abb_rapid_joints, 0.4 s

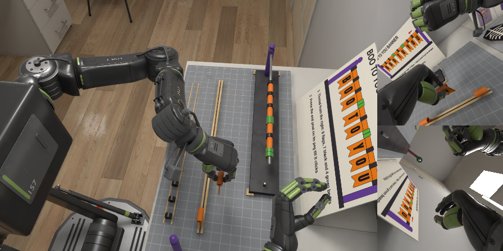R joints 71 9 -45 35 -31 54 5, 734 7 238, 83 55 12, -56 79 27, 6, tips 15 36 124, 21 58 125, 4 58 125, -13 58 122, -28 60 109. L joints 80 27 -68 104 49 -96 67, 527 69 131, 0 0 -100, -100 -1 0, 2, tips 15 -35 124, 16 -59 125, 6 -45 62, -10 -43 56, -21 -42 50. Torso joints 381. Base. Camera 561 -283 844, -16 57 -81, 98 17 -7
T_ROB_R: MoveAbsJ [71.0,8.6,-44.5,34.7,-31.4,54.3,4.8], vmax, fine, tool0;
T_ROB_R: g_MoveTo 6.2;
T_ROB_R: Set_thumb [15.2,36.4,124.5];
T_ROB_R: Set_index [21.0,57.5,125.2];
T_ROB_R: Set_middle [4.0,57.7,124.8];
T_ROB_R: Set_ring [-12.5,58.3,122.0];
T_ROB_R: Set_little [-27.5,60.3,109.3];
T_ROB_L: MoveAbsJ [80.0,26.9,-68.4,104.3,49.4,-96.4,67.2], vmax, fine, tool0;
T_ROB_L: g_MoveTo 1.9;
T_ROB_L: Set_thumb [15.3,-34.9,124.0];
T_ROB_L: Set_index [16.0,-58.7,125.4];
T_ROB_L: Set_middle [6.4,-45.0,62.3];
T_ROB_L: Set_ring [-10.1,-43.2,55.7];
T_ROB_L: Set_little [-21.4,-41.8,50.5];
Set_torso [380.8];
Set_base [0.0,0.0,0.0];

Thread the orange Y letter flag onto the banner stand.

T_ROB_R: MoveAbsJ [71.2,8.8,-44.7,35.3,-31.5,53.9,5.4], vmax, fine, tool0;
T_ROB_R: g_MoveTo 6.5;
T_ROB_R: Set_index [21.0,57.0,125.7];
T_ROB_R: Set_middle [4.1,57.8,124.8];
T_ROB_R: Set_ring [-12.5,58.2,122.0];
T_ROB_L: MoveAbsJ [82.6,25.5,-68.6,87.6,50.6,-87.4,55.7], vmax, fine, tool0;
T_ROB_L: g_MoveTo 0.0;
T_ROB_L: Set_thumb [16.9,-46.5,120.2];
T_ROB_L: Set_index [17.6,-48.1,122.1];
T_ROB_L: Set_middle [6.4,-45.0,62.1];
T_ROB_L: Set_ring [-10.2,-43.3,55.5];
T_ROB_L: Set_little [-21.0,-41.4,50.9];
Set_torso [377.2];
